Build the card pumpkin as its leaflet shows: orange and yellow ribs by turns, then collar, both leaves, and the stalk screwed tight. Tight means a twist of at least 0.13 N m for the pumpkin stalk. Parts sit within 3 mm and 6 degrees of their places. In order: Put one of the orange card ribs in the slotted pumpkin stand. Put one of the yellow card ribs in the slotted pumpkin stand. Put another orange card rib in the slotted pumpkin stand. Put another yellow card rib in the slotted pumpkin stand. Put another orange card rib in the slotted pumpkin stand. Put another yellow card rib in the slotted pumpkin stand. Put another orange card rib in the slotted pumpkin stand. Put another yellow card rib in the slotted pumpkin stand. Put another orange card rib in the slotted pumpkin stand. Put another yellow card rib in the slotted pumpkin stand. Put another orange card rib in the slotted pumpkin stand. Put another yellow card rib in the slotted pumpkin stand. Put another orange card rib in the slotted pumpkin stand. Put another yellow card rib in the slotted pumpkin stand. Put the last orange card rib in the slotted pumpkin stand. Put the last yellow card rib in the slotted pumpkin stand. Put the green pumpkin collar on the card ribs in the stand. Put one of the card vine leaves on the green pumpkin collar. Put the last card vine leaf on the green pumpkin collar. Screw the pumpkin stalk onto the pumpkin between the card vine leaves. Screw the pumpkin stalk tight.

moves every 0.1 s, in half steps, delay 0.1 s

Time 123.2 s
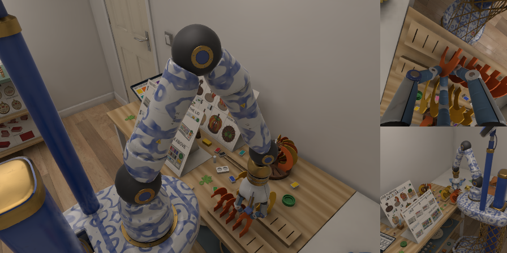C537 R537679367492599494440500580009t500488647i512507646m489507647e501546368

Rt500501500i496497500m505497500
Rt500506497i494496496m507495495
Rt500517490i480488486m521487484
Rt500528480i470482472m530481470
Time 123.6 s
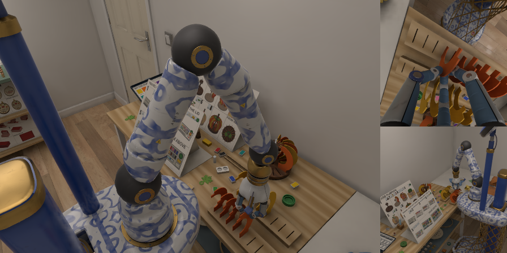C537 R537679367492599494440500580003t500490647i508505647m493505648e501546368

Rt500530478i468481468m533480466
R500498500
R500494500t500528480
R501488498i469481470
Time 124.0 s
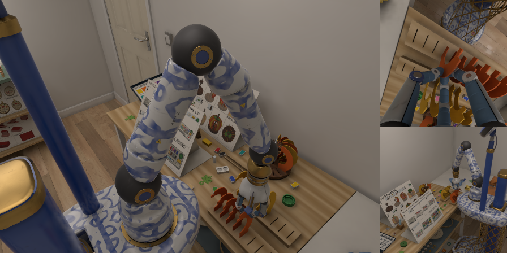C537 R537679367492599494440500580000t500492645i505504644m496504645e501546368

R501472498
R500456500
R497444500
R497434500
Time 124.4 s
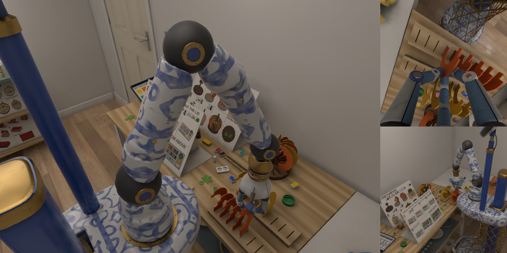C537 R537673367492599494440500580000t500492645i505504644m496504645e496543366

R500418500
R504408505
R507406515500498500500
R514414525500494500500
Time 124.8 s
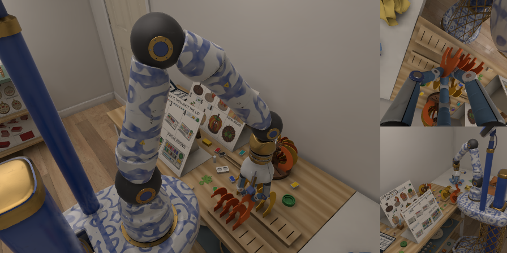C537 R537655367492600494440500580000t500492645i505504644m496504645e482538360

R524438549502488501500
R532464572502482501500
R537486586500480500500
R540496588501480498500
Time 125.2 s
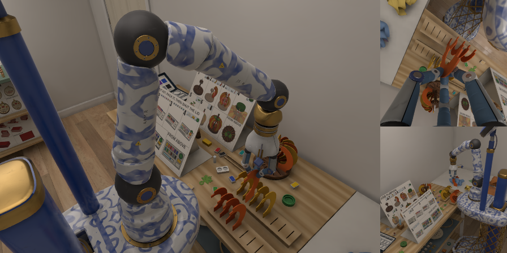C537 R541641378493600494433500574000t500492645i505504644m496504645e479537360

R541498586504478498500
R540498585504478498500
R541496586504480498500
R543494588504480498500
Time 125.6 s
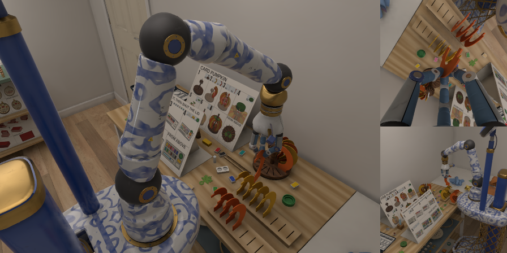C537 R550640397495600494422500563000t500492645i505504644m496504645e488541368

R541494584504480498500
R541494584504478498500
R540494585504478498500
R537496589502480497500e535540550
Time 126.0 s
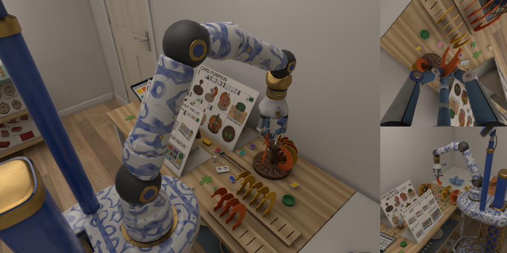C537 R559639416496600495413499549000t500492645i505504644m496504645e497547378

R537496589502480497500e534544552
R537496589504478498500e539550548
R541496586504478498500e542558548
R541496586504480498500e542570550
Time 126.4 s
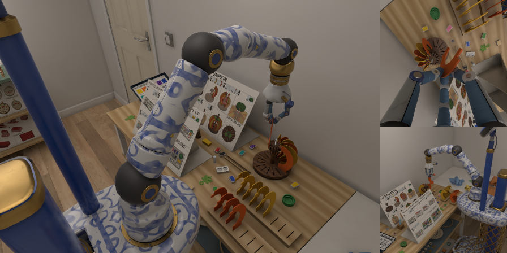C537 R567637436498600496406499535000t500492645i505504644m496504645e506557389

R543498588504480498500
R541506584504480498500
R530536564501484498500
R518570540497490500500
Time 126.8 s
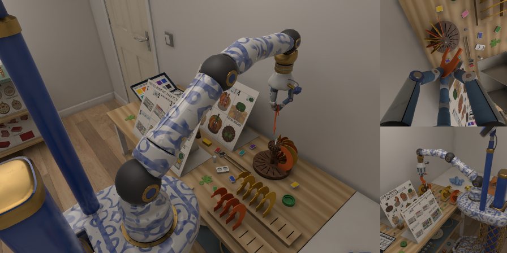C537 R576637455499600497402499520000t500493645i505504644m496504645e516577401

R509588519497496500500
R503592507496500499500
R498586499494500501500
R498578499494500501500
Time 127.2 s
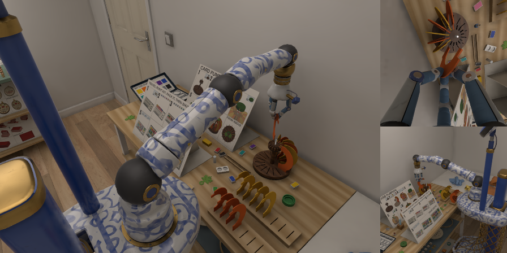C537 R578655460498600494401499515000t500493645i505504644m496504645e520592407

R500564497496500499500
R501550496496500499500
R502536497496500499500
R503526500
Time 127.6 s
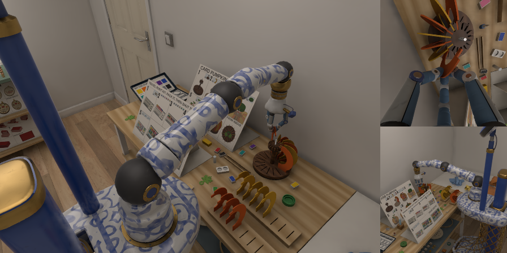C537 R578670459498599490401499515000t500493645i505504644m496504645e521599409

hold
R500502500
hold
hold
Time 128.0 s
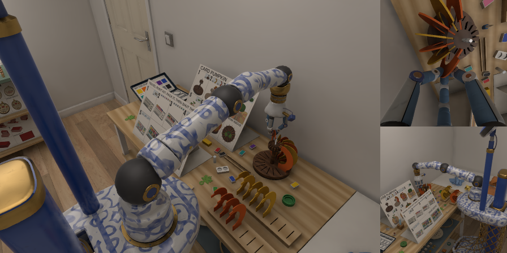C537 R578673459498599489401500515000t500493645i505504644m496504645e521601410

hold
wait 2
R502504501500502500500
R503508502
R503508502500502500500
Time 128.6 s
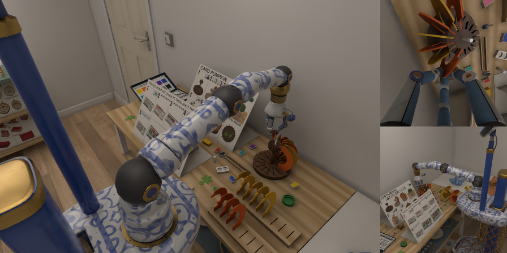C537 R578673460498599489401500516000t500493645i505504644m496504645e521602410

hold
hold
hold
hold
hold
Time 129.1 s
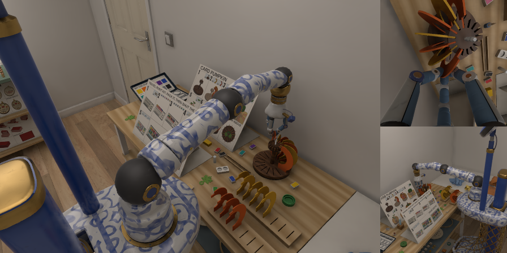C537 R579675460498599489401500517000t500493645i505504644m496504645e521604410

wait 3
R500500500
R499502502
R499504502
R502506501
R503506500
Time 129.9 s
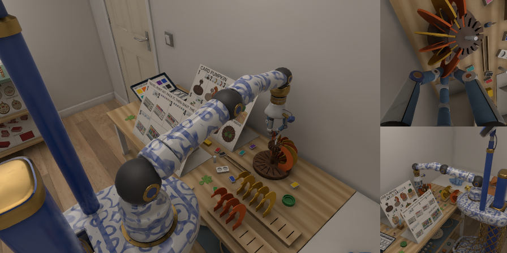C537 R579675460498599489401500517000t500493645i505504644m496504645e521605410

R500506500
R498504499
hold
hold
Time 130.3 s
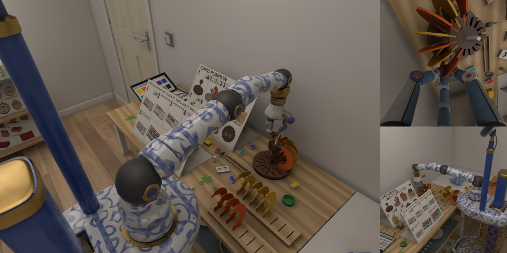C537 R579676460498599489401500517000t500493645i505504644m496504645e521606410

hold
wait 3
R497500500t500515491i483489487m518488486
R494500501t500501500i499500500m501500500
R494498501t500499500i501500500m499500500
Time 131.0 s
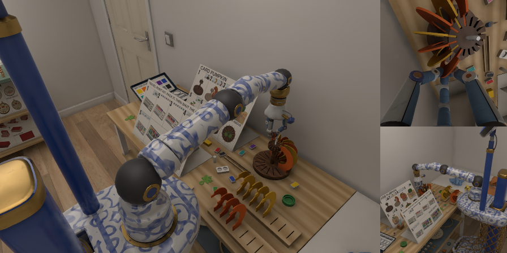C537 R578677460498599489401500517000t500492646i506504645m495505645e521605410

Rt500499500i501501500m499501500
Rt500499499i501501499m499501499
Rt500499499i501501499m498501499
Rt500498498i501501499
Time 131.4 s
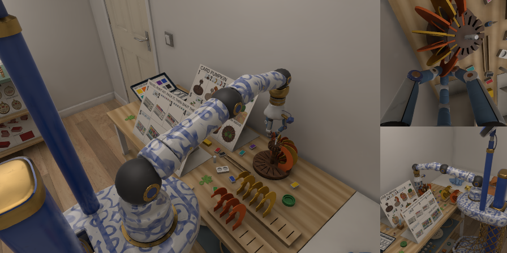C537 R578676460498599489401500517004t500488646i508506645m493506646e521604410

Ri501501500m498501500
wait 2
Rt500500501
hold
Ri501500501m498501501
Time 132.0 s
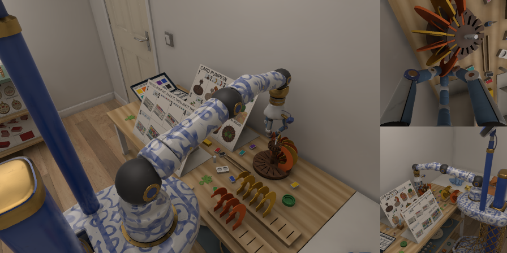C537 R578676460498599489401500517008t500487645i509506645m491507645e521604410

Rt500499500i503501501m497501500
Rt500499501m497501501
Rt500498501i503501501m497500501
hold
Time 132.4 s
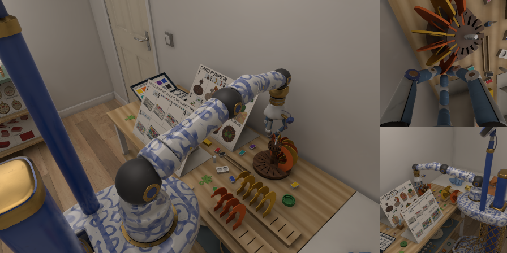C537 R578676460498599489401500517011t500486646i511507646m489508646e521604410

Ri502500501
hold
R500498500
R500492500
R500478500
R500460500
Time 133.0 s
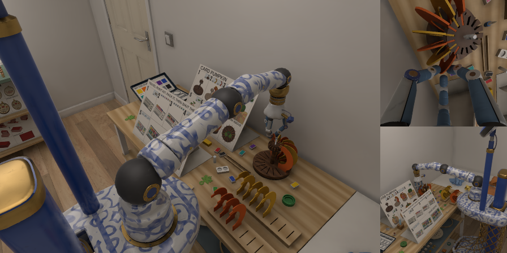C537 R578675460498599489401500517014t500485647i513507646m487507647e521604410

R498442499
R496432492500502500500
R490448463499510502500
R485470432497518500500
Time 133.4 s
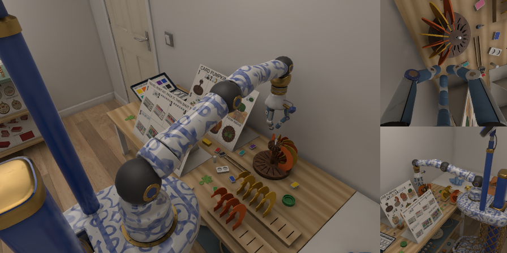C537 R577663459498599489402500518014t500485647i513507646m487507647e520598409

R479484413497524500500
R472492408496526502500
R476498406495528504500e477430464
R479502406495528504500e479446468
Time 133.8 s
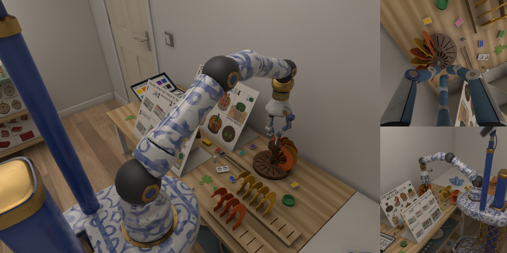C537 R572660440495599488407500536014t500485647i513507646m487507647e516575399

R479502406495528504500
R479502403495528504500
R479498403495526504500
R479496403495526504500
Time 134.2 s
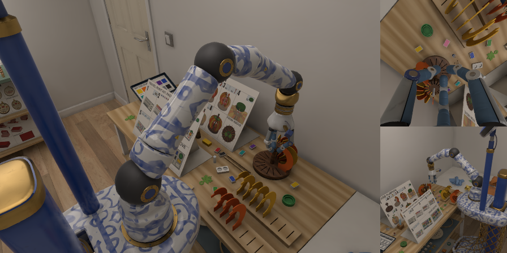C537 R568661418490599486416499555014t500485647i513507646m487507647e511563391

R479498403495528504500
R479502406495528504500
R481504410495526504500
R483504414496524505500
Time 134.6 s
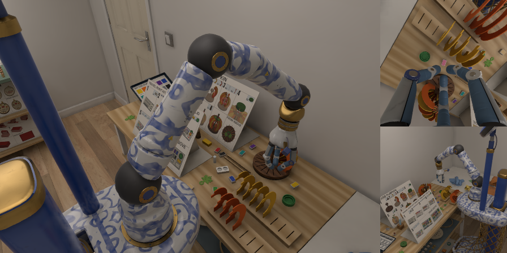C537 R563660397486598486430500571014t500485647i513507646m487507647e508555382

R489514433498518503500
R492532457499510502500
R496536478497506500500
R499528492
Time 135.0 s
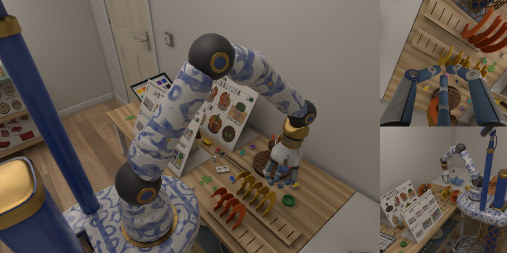C537 R561665384482598487439499579014t500485647i513507646m487507647e508554377

R500516497
R500506500
hold
hold
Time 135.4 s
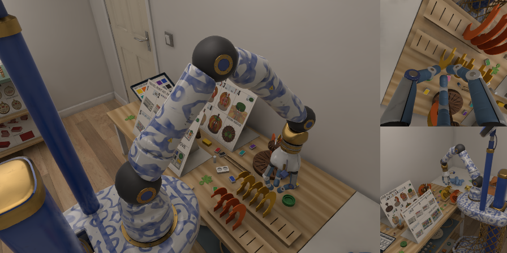C537 R560668384482597486439500579014t500485647i513507646m487507647e510555378

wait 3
R498514503t500498500i502502500m497501500
R494528508502500501500
R495534506i502501500
R499534502m499501500
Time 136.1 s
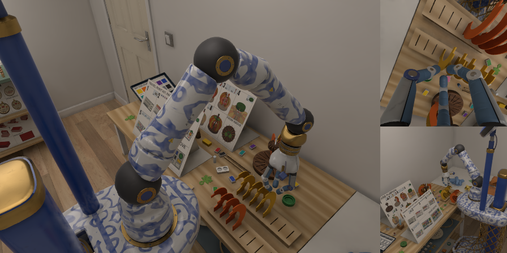C537 R560672385482597487439499579017t500483647i514508646m486508647e512556378

R501530498
R502524497501500498500
R502516497
R501508498
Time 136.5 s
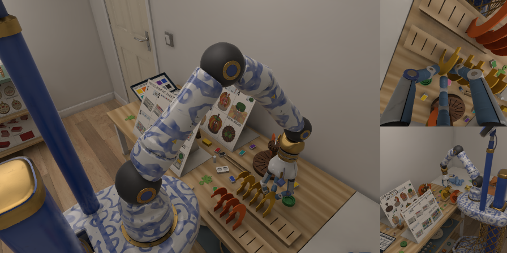C537 R560678385482597487439499579019t500483647i515509647m485509647e515560379

R502504501
hold
hold
hold
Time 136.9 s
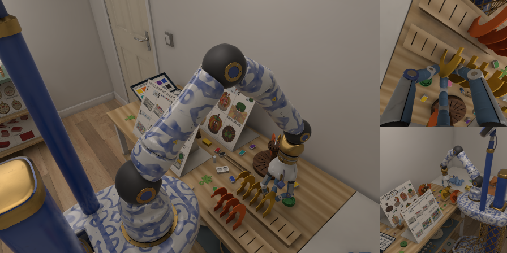C537 R560680385482598487439499579019t500483647i515509647m485509647e515560379

Rt500505500i496498500m504498500
hold
Rt500505500i496498500m505497500
Rt500505500i495497500m505497500
Rt500505500m505497500
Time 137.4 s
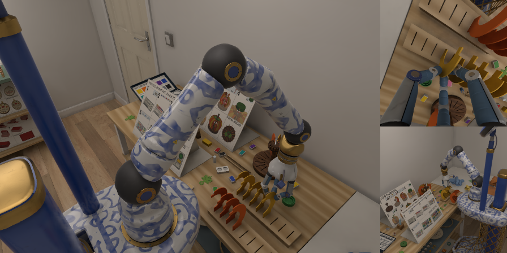C537 R560680385482598487439499579010t500488647i512507647m489507647e515560379

Rt500505500i495497500m505497500
Rt500500499i495497499m501499499
Rt500507497i493495496m508495496
Rt500519489i480487484m521487484
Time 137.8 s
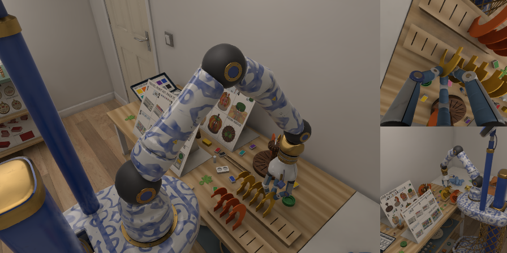C537 R560679385482598487439499579004t500489647i508505647m492506647e515560379

Rt500529481i469482471m532481471
Rt500531477i467480466m534479466
R500496500
R499492502
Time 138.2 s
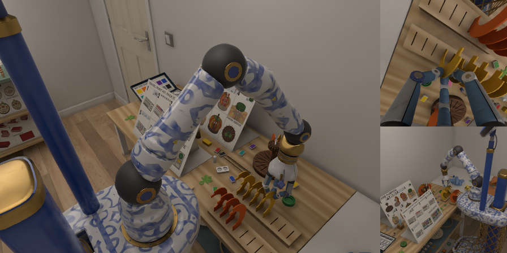C537 R560680385482598487439499579000t500493646i505505645m495505645e515560379

R496482502i468480468e489492505
R493468503t500529479
R493450503
R497428500
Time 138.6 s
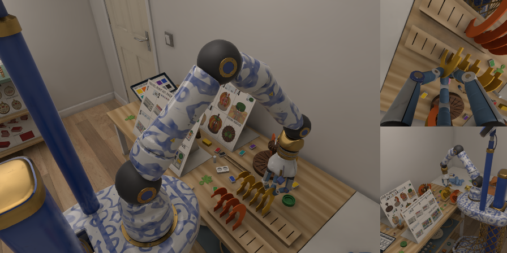C537 R559674385482598487439499579000t500493646i505505645m495505645e513558380

R501414498
R503408500
R504408505499498502500
R503410512499494502500
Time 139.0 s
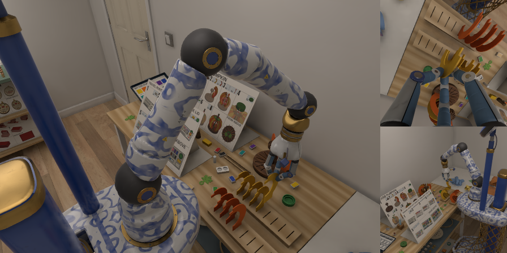C537 R560655385483598488439499579000t500493646i505505645m495505645e505550375

R507426532500486500500
R509450559500474500500
R511472577502468501500
R513488581502466501500
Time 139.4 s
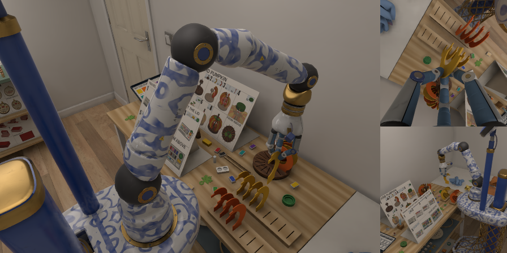C537 R561641395485598485428499570000t500493646i505505645m495505645e500548375

R513494578501464498500
R511494577501464498500
R511494577503466500500
R512496583504466498500
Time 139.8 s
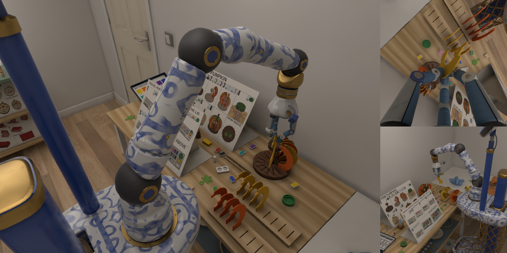C537 R564639412490598482412499548000t500493646i505505645m495505645e503552382

R512496583504466498500
R510496579503466500500e511532543
R511496577503466500500
R511496577504466498500
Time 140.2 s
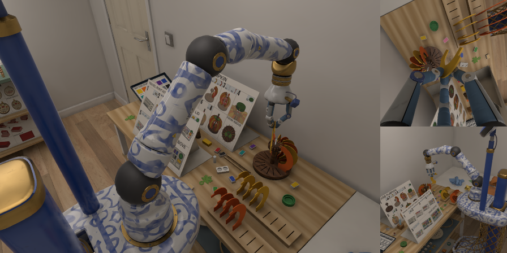C537 R566638430494598482403499523000t500493646i505505645m495505645e506559390

R512496575504466498500
R511496577503466500500
R511496577503466500500
R511498577503466500500
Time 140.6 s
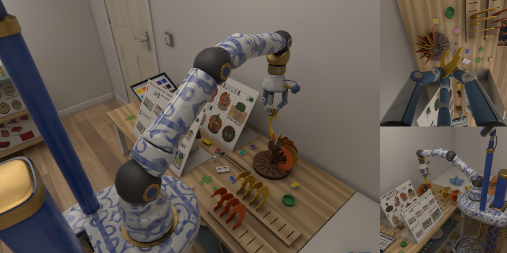C537 R569637447499599483400499497000t500493646i505505645m495505645e510569399

R508518565501470498500
R504556545500478497500
R502582524498488499500
R501594508496496499500
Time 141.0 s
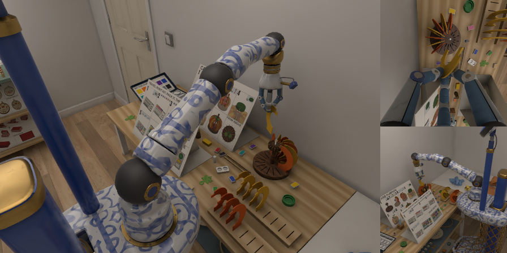C537 R570645460503598483403499477000t500493646i505505645m495505645e514584408

R502594501
R501584498497500498500
R501572496495500496500
R501558496495500496500
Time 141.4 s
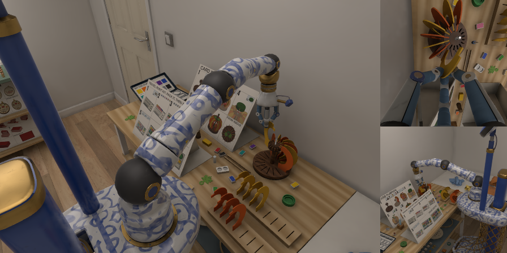C537 R570665460504598479403499476000t500493646i505505645m496505645e515591411

R502542497497500498500
R503530500497500500500
R503516502
R500506503
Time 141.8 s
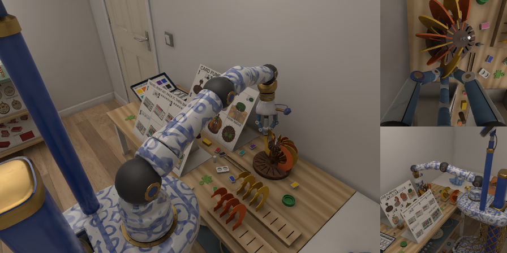C537 R571673459504597476403499476000t500493646i505505645m496505645e515596413

hold
hold
R500500500
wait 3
R502502501503500500500
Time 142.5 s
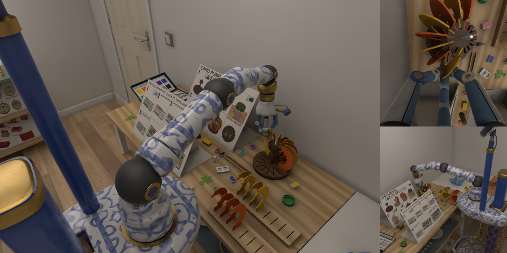C537 R571674460505597477403499476000t500493646i505505645m496505645e516597413

R503506502506500499500
R502504501504500498500
hold
R500500500
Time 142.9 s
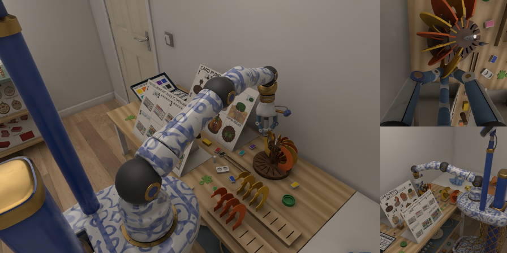C537 R571675460505598479403500476000t500493646i505505645m496505645e516596413

hold
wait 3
R500502497500502500500
R500504497502502501500
R501504498
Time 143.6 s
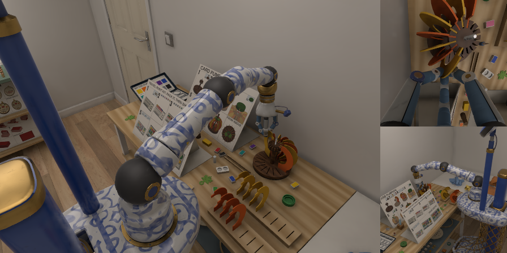C537 R571675460505598479403500477000t500493646i505505645m496505645e516596413

hold
hold
hold
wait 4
R499498502497498500500
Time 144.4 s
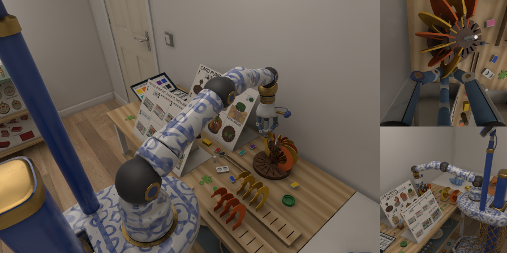C537 R571676460505598480403500477000t500493646i505505645m496505645e516596412

R497500500
R498504499
R500502500
R500504500
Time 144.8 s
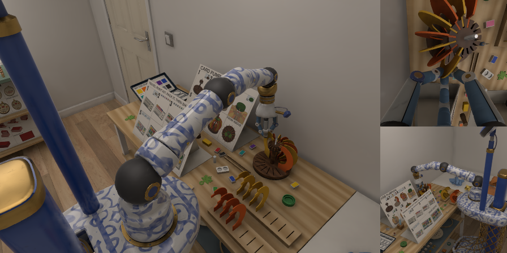C537 R571676460505598478403500476000t500493646i505505645m496505645e516597413

R500508500
R501508498
R501504498
hold
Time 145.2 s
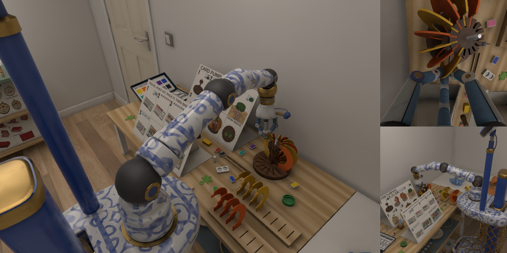C537 R571677460505598478403500476000t500493646i505505645m496505645e516597413

hold
R500500500
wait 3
R496500499t500516491i482488486m518488486
R492498497t500501500i499500500m501500500
R492498497t500499500i501500500m499500500
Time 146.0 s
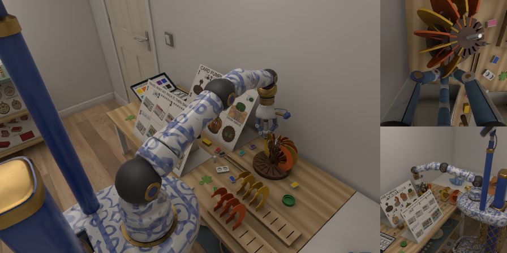C537 R571678460505598478403500476000t500493646i505505645m495505645e516597413

Rt500499499i501501500m499501500
Rt500500498i501501499m499501499
Rt500499498i501502499m499501499
Rt500497499i504502500m495502500
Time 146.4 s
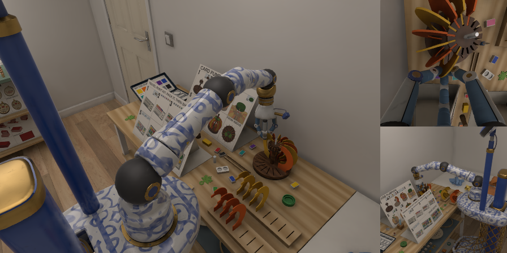C537 R570677460505598478403500476004t500488647i508505646m493506646e515595413

Rt500496500i505502501
Rt500496500m495501501
Rt500498501
Rt500500501
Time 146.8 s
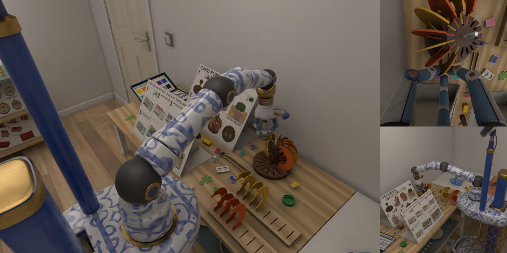C537 R570677459505598478403500476013t500484646i512508646m489507646e515595413

Rt500501500
Rt500501500i501500500
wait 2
R500496500
R500492500
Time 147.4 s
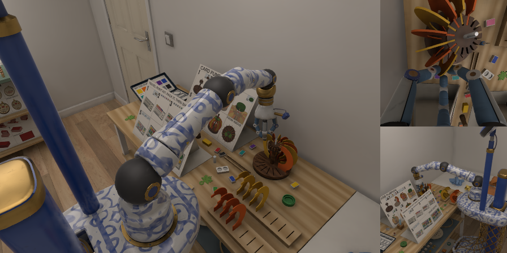C537 R570677459505598478403500476014t500485647i513508646m487507646e515595413

R502478501
R500462503
R499444502
R496432495500502500500
